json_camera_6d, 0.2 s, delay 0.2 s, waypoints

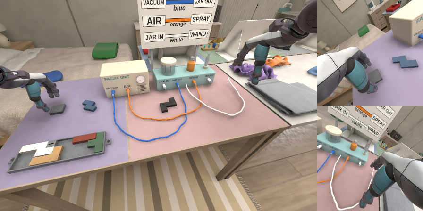R 357 -145 516, 0 71 70, -3 -70 71, 119, tips 21 -14 152, 30 128 154, 5 130 155. L -475 -22 550, 1 71 70, 20 69 -70, 71, tips 21 -12 153, 30 -104 155, 6 -104 155. Camera 1233, 0 -73 -69
{"right": {"position": [0.357, -0.145, 0.516], "rotation": [-0.999, 0.022, -0.022, -0.032, -0.701, 0.713], "gripper": 0.119, "thumb": [0.021, -0.014, 0.152], "index": [0.030, 0.128, 0.154], "middle": [0.005, 0.130, 0.155]}, "left": {"position": [-0.475, -0.022, 0.550], "rotation": [0.979, -0.145, 0.141, 0.202, 0.685, -0.700], "gripper": 0.071, "thumb": [0.021, -0.012, 0.153], "index": [0.030, -0.104, 0.155], "middle": [0.006, -0.104, 0.155]}}

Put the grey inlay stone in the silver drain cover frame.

{"right": {"position": [0.356, -0.143, 0.516], "rotation": [-0.999, 0.022, -0.023, -0.032, -0.701, 0.713], "gripper": 0.119, "thumb": [0.021, -0.013, 0.152], "index": [0.030, 0.129, 0.154], "middle": [0.005, 0.130, 0.155]}, "left": {"position": [-0.479, -0.016, 0.569], "rotation": [0.966, -0.177, 0.188, 0.258, 0.677, -0.690], "gripper": 0.071, "thumb": [0.021, -0.012, 0.153], "index": [0.030, -0.105, 0.155], "middle": [0.006, -0.104, 0.155]}}
